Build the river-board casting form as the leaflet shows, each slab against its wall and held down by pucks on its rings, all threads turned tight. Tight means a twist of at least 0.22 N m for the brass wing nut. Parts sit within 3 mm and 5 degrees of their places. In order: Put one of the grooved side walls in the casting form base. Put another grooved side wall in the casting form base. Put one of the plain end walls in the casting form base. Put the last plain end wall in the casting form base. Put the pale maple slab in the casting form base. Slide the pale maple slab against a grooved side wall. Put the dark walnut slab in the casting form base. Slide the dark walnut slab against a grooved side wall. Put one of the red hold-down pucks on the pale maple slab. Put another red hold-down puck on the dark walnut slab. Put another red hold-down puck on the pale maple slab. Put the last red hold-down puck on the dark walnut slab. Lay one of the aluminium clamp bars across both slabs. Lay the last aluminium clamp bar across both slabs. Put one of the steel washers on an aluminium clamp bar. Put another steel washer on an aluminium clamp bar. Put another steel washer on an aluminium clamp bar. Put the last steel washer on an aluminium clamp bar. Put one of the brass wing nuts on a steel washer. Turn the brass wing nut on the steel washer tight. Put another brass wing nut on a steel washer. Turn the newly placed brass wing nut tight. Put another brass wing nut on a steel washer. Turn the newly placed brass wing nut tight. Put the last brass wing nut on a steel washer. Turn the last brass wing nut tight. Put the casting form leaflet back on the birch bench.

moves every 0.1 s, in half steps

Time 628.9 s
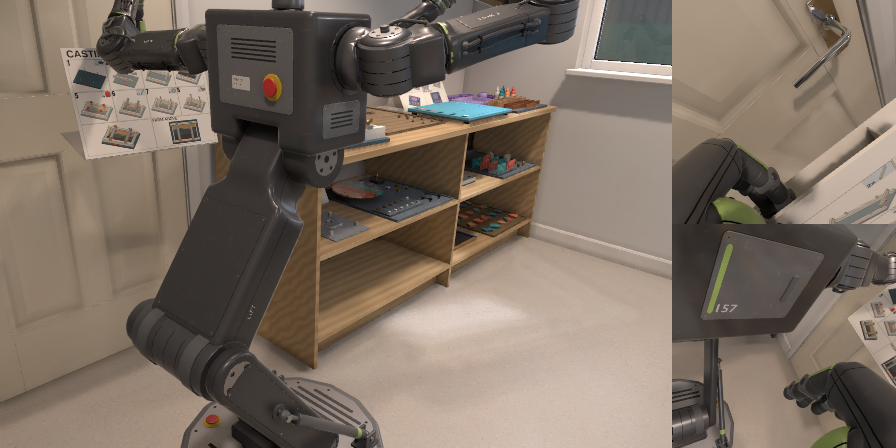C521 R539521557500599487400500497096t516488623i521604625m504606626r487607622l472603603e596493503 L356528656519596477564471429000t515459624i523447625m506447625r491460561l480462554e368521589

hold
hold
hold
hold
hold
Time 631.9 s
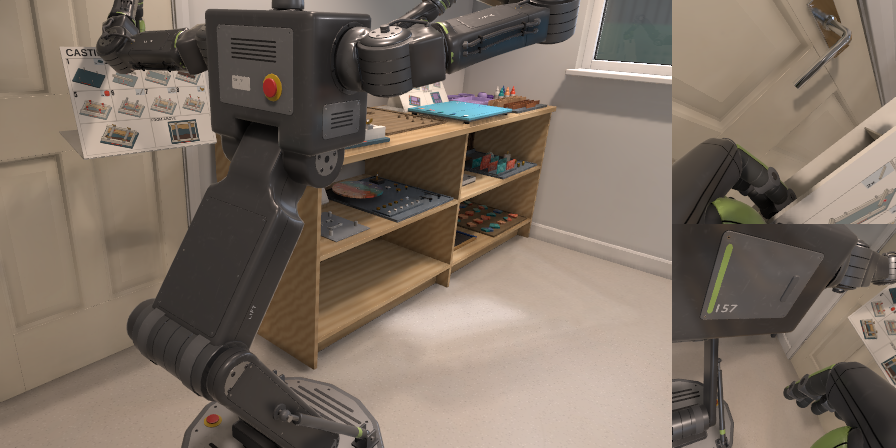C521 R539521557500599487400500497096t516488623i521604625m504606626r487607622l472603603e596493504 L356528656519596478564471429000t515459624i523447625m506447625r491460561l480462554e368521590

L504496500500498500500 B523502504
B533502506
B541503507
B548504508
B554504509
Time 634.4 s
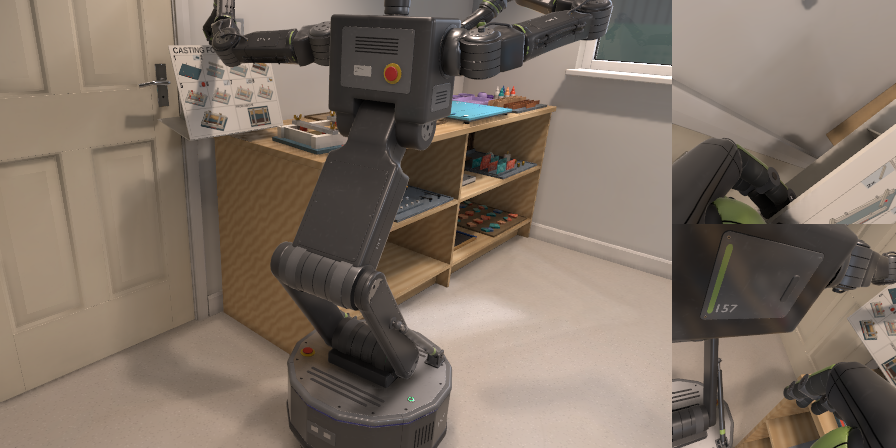C521 R596521645501599487401500489096t516488623i521604625m504606626r487607622l472603603e656493597 L405528729521596479570471435000t515459624i523447625m506447625r491460561l480462554e422521663

B560493500
B561493500
B562493500
B561493500
B559493500
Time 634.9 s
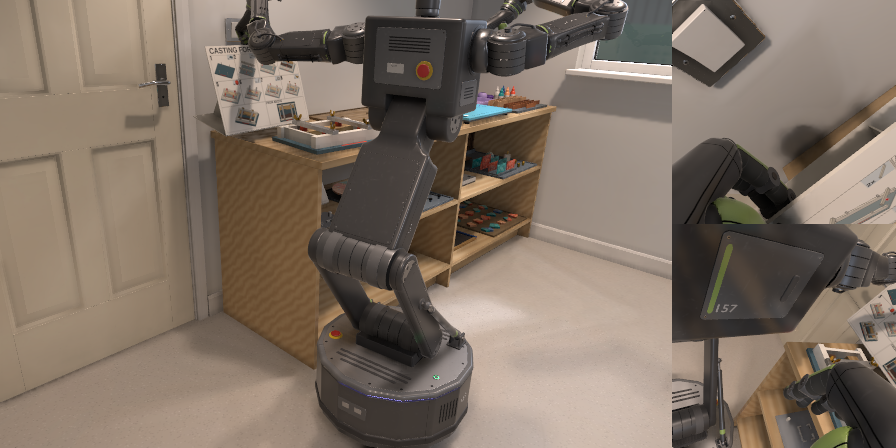C521 R621521674501599487401500489096t516488623i521604625m504606626r487607622l472603603e679493622 L430528757521596479570471435000t515459624i523447625m506447625r491460561l480462554e445521688

B557494500
B553494500
B548495499
B542495499
B536496500
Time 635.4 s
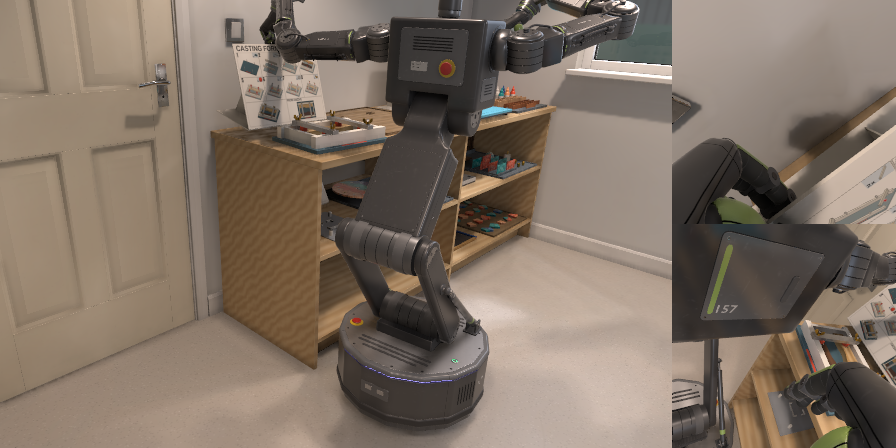C521 R639521694501599486401499489096t516488623i521604625m504606626r487607622l472603603e697493643 L448528777521596479570471435000t515459624i523447625m506447625r491460561l480462554e464521710

B530497500
B522497500
B514498500
B506499500
hold
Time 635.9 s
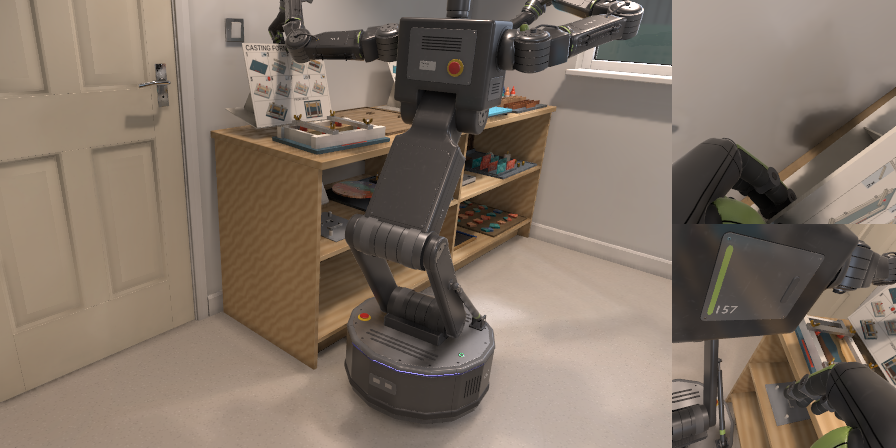C521 R645521700501599486401499489096t516488623i521604625m504606626r487607622l472603603e705493651 L454528784521596479570471435000t515459624i523447625m506447625r491460561l480462554e471521717

hold
hold
hold
hold
hold
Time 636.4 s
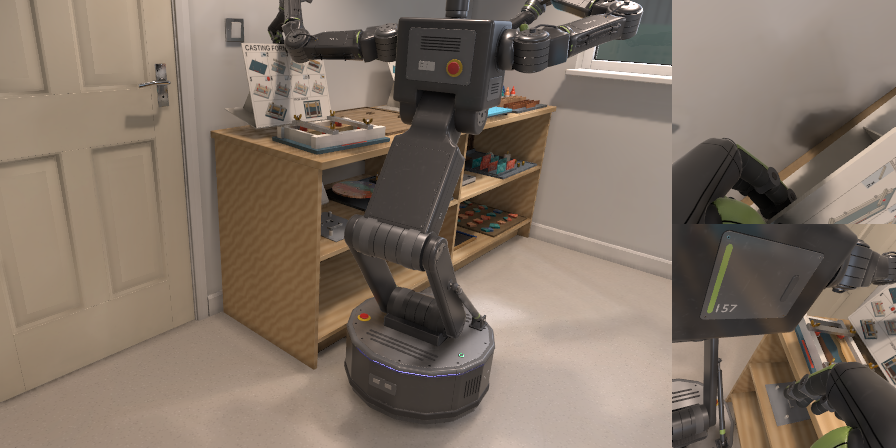C521 R644521700501599487401500489096t516488623i521604625m504606626r487607622l472603603e705493651 L454528783521596479570471435000t515459624i523447625m506447625r491460561l480462554e471521718

hold
hold
hold
hold
hold
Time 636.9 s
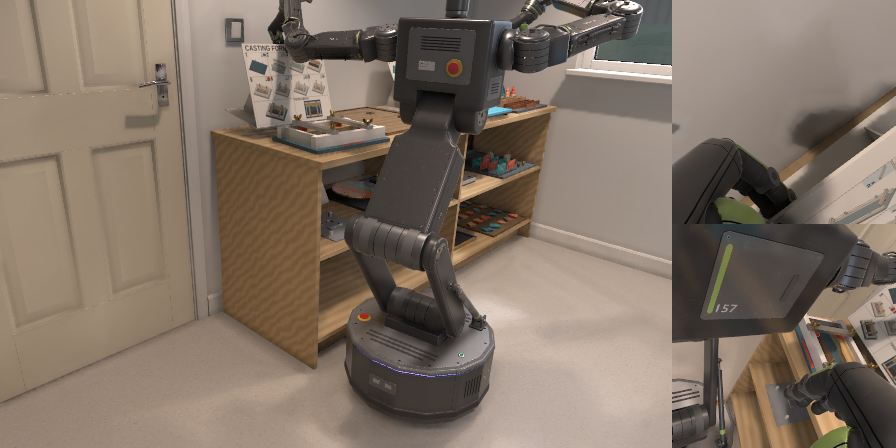C521 R644521700501599487401500489096t516488623i521604625m504606626r487607622l472603603e705493651 L454528783521596479570471435000t515459624i523447625m506447625r491460561l480462554e471521718

hold
hold
hold
hold
hold
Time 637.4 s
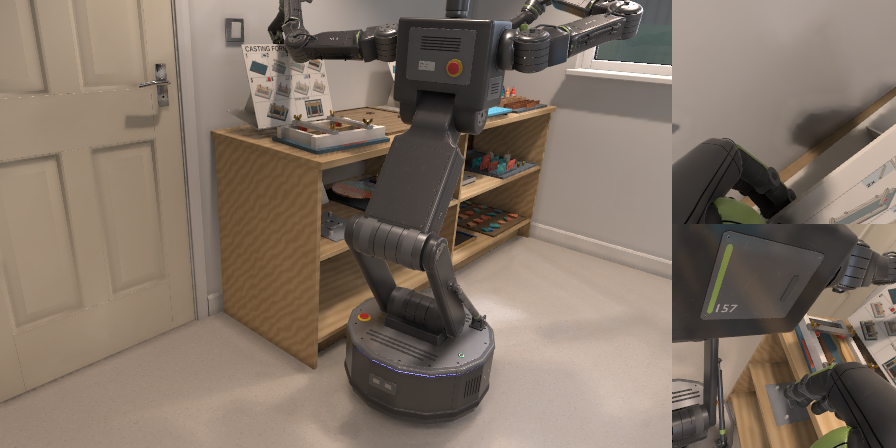C521 R644521700501599487401500489096t516488623i521604625m504606626r487607622l472603603e705493651 L454528783521596479570471435000t515459624i523447625m506447625r491460561l480462554e471521718

hold
hold
hold
hold
hold
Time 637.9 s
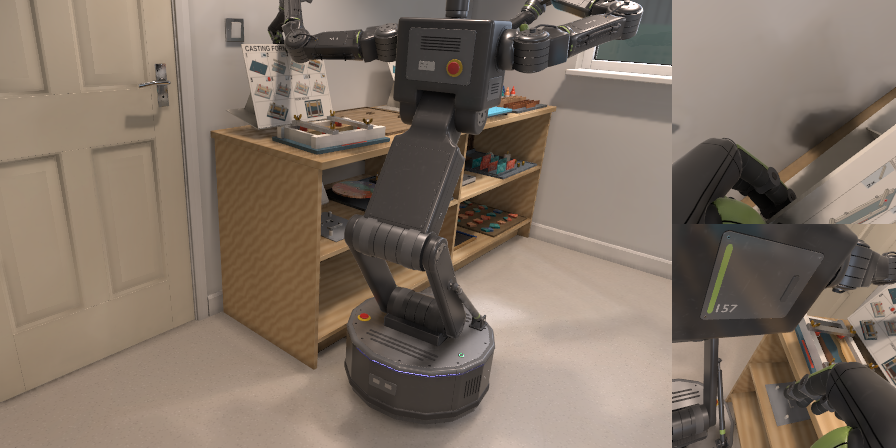C521 R644521700501599487401500489096t516488623i521604625m504606626r487607622l472603603e705493651 L454528783521596479570471435000t515459624i523447625m506447625r491460561l480462554e471521718

hold
hold
hold
hold
hold
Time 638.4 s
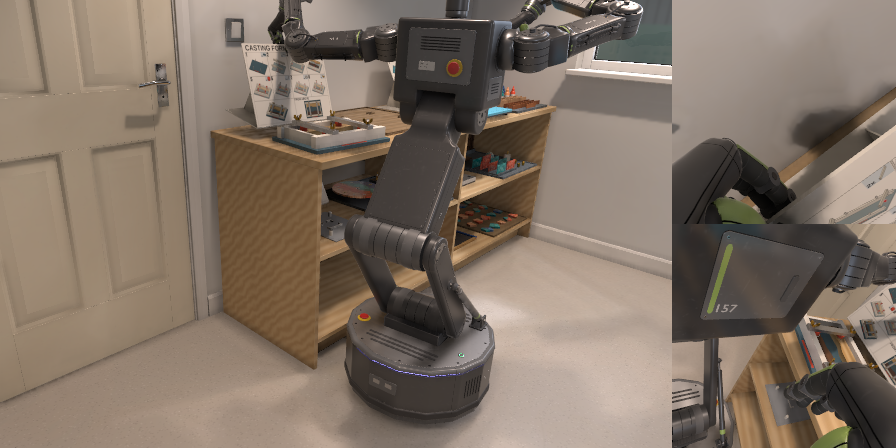C521 R644521700501599487401500489096t516488623i521604625m504606626r487607622l472603603e705493651 L454528783521596479570471435000t515459624i523447625m506447625r491460561l480462554e471521718

hold
hold
hold
hold
hold
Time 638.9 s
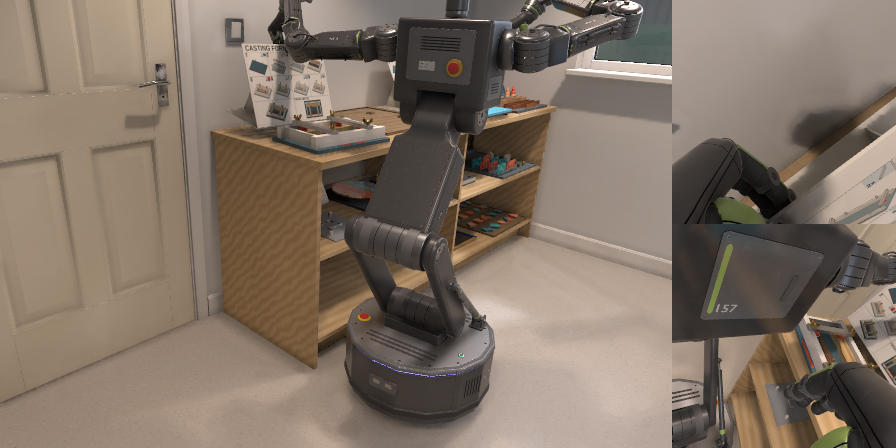C521 R644521700501599487401500489096t516488623i521604625m504606626r487607622l472603603e705493651 L454528783521596479570471435000t515459624i523447625m506447625r491460561l480462554e471521718

hold
hold
hold
hold
hold
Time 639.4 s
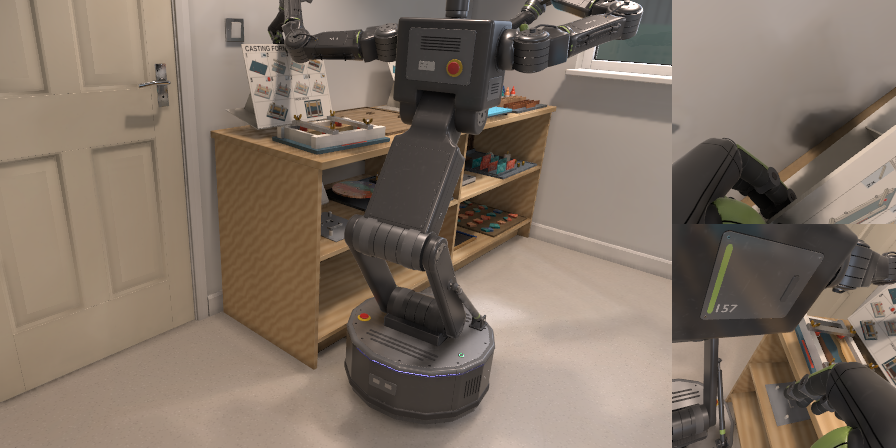C521 R644521700501599487401500489096t516488623i521604625m504606626r487607622l472603603e705493651 L454528783521596479570471435000t515459624i523447625m506447625r491460561l480462554e471521718

hold
hold
hold
hold
hold
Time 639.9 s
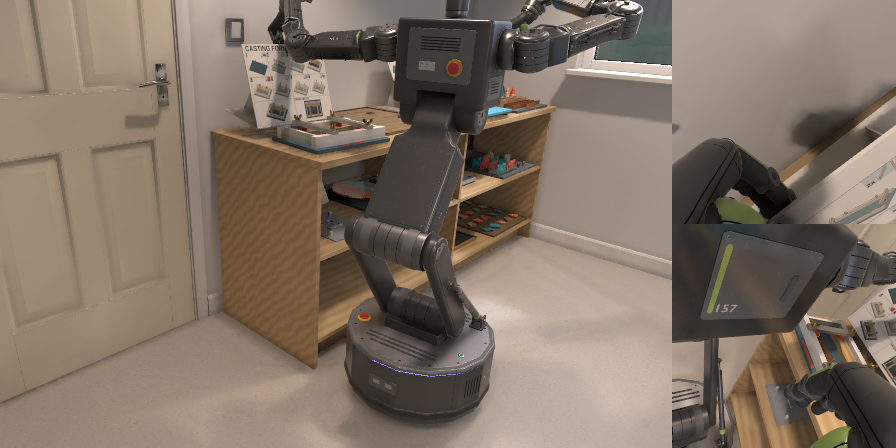C521 R644521700501599487401500489096t516488623i521604625m504606626r487607622l472603603e705493651 L454528783521596479570471435000t515459624i523447625m506447625r491460561l480462554e471521718

hold
hold
hold
hold
hold
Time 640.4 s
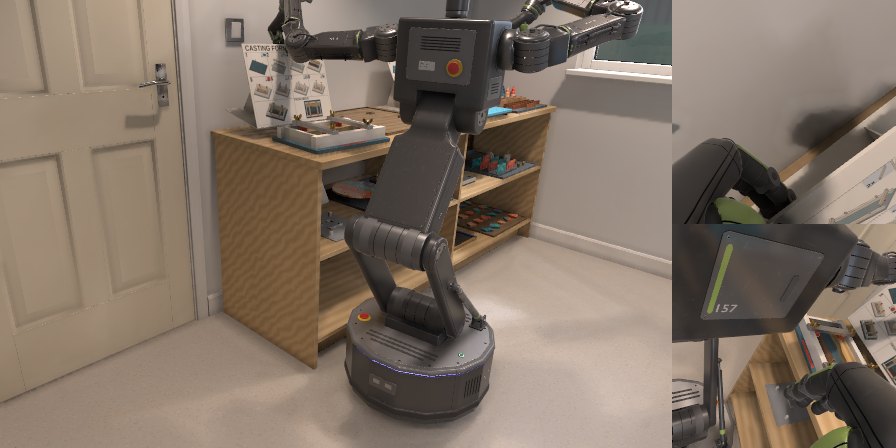C521 R644521700501599487401500489096t516488623i521604625m504606626r487607622l472603603e705493651 L454528783521596479570471435000t515459624i523447625m506447625r491460561l480462554e471521718

hold
hold
L500512502
L499528506e502518500
L497532508500500498500e504522502
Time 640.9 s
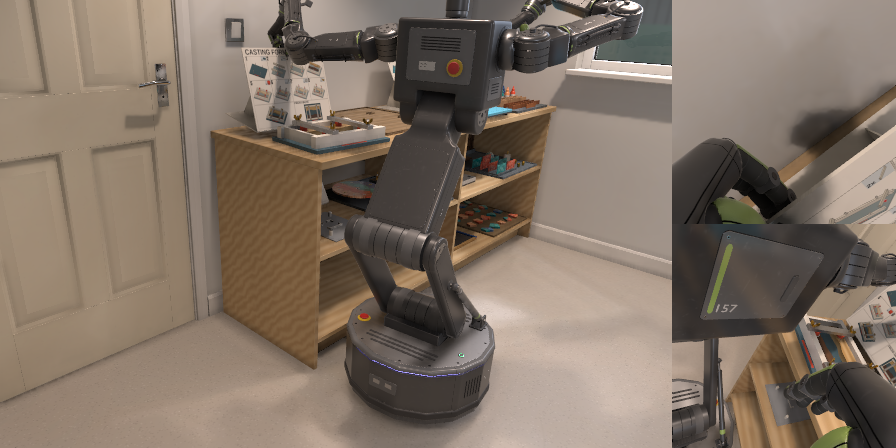C521 R644521700501599487401500489096t516488623i521604625m504606626r487607622l472603603e705493651 L453533784521596479570471435000t515459624i523447625m506447625r491460561l480462554e471523717

L497530510e504518502
L497524506498500498500e504514500
L498518502e504510504
L498514502e502508500
L496516502498500498500e504506504
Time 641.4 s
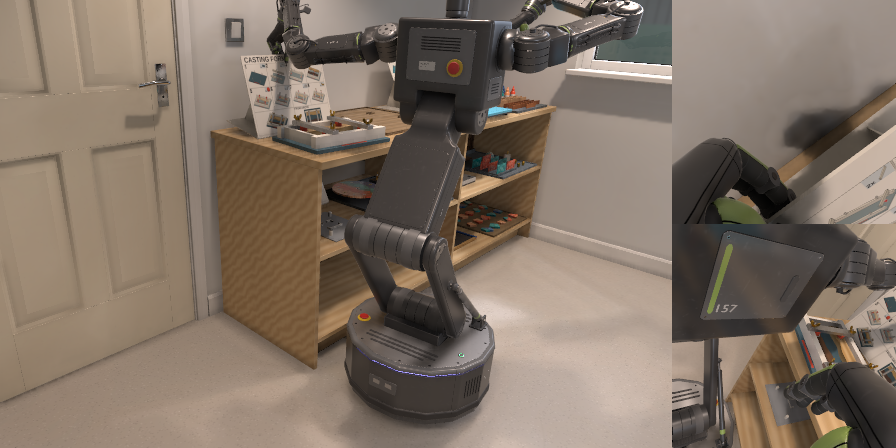C521 R644521700501599487401500489096t516488623i521604625m504606626r487607622l472603603e705493651 L452538787522595479569470435000t515459624i523447625m506447625r491460561l480462554e472526718

L489520507496500496500
L483524512494500497500
L481526512494500497500
L483526510494498497500
L485524508496498498500
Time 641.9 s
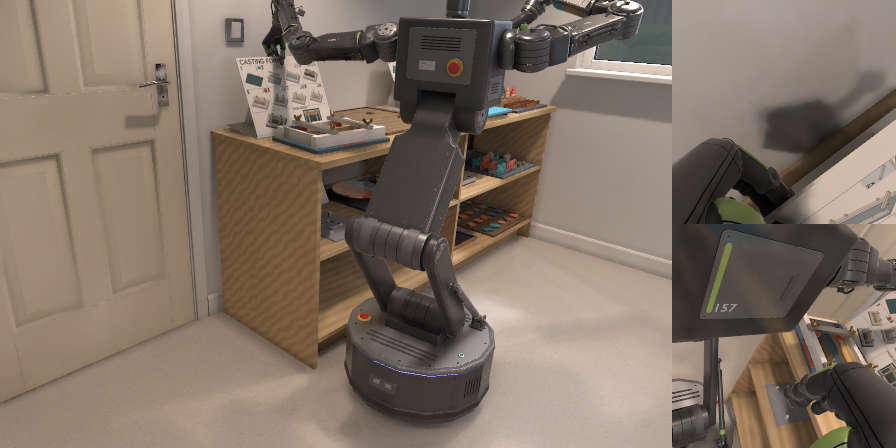C521 R644521700501599487401500489096t516488623i521604625m504606626r487607622l472603603e705493651 L447541791525594477568466435000t515459624i523447625m506447625r491460561l480462554e473523723

L489524505496500498500e505504509
L492524503496500498500
L490522503496498498500
L489510507498500498500
L487514509l499500500
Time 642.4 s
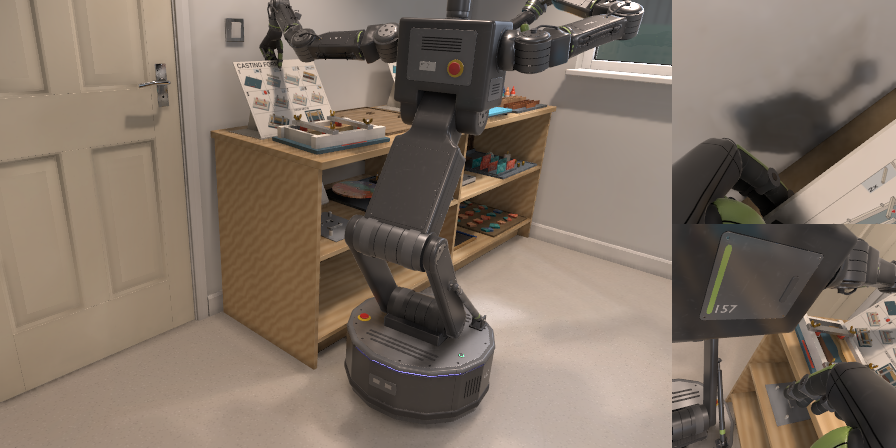C521 R645521699501599487401499489096t516488623i521604625m504606626r487607622l472603603e705493651 L445544793527593474567463436000t515461624i522448625m506448625r491460561l480462554e475521726

L485516508
L485520508498498500500t503482493i498508496m499508495
L487520507i498509496m499509495
L490520503t503481493
hold
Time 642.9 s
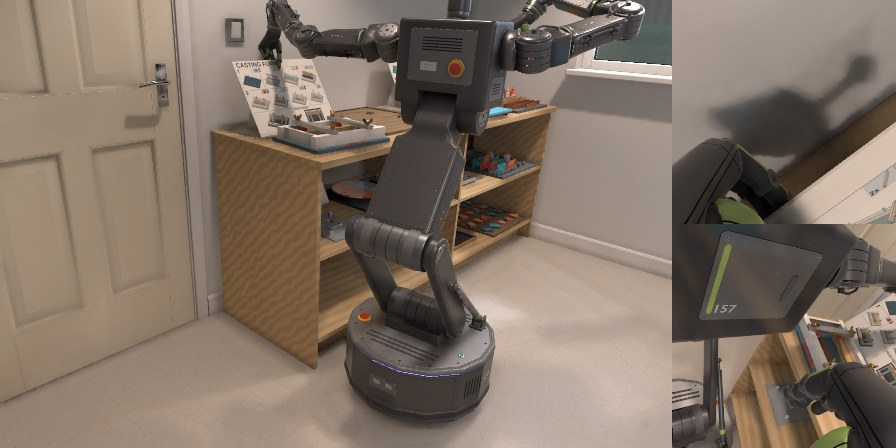C521 R645521699501599487401499489096t516488623i521604625m504606626r487607622l472603603e704493651 L444544795527593474567462436000t514465625i521452623m505452623r490460561l479462554e477518729

hold
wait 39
L496510498
L498502496
L501498494
L503494494
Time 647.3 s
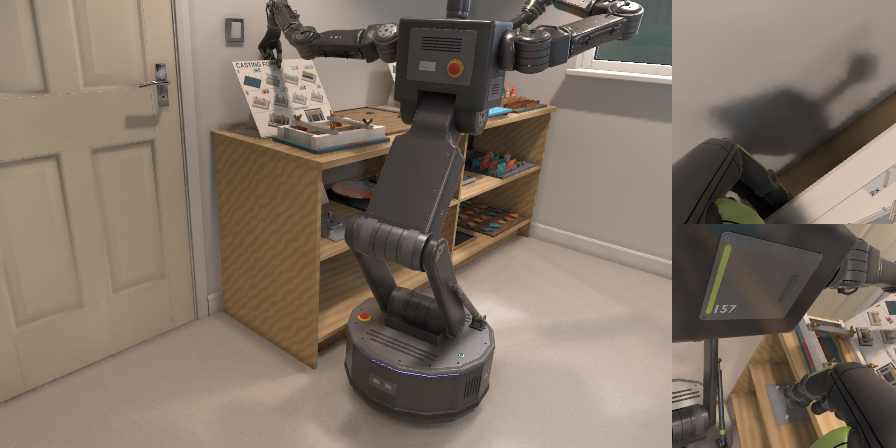C521 R644521700501599487401500489096t516488623i521604625m504606626r487607622l472603603e704493651 L444544795527592473567462437000t514464625i521451624m505451623r490460561l479462554e476519728

L503494494500500500500
L503494494
Lt503482493
Lt502482494i499509496
hold
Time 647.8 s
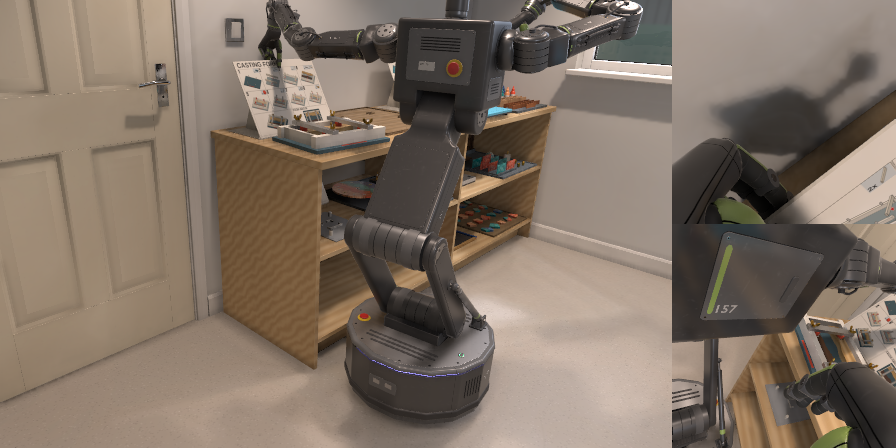C521 R644521700501599487401500489096t516488623i521604625m504606626r487607622l472603603e705493651 L444544794527592473567462437000t515463624i522450624m505450624r490460561l479462554e476520728

Lt502483494
hold
L502498498t502487496i499507497m500506497
Lt501495499i499502499m500502499
Lt500501500i500499500m500499500
Lt500503500i500497500m500497500
Lt500505500i500495500m500495500
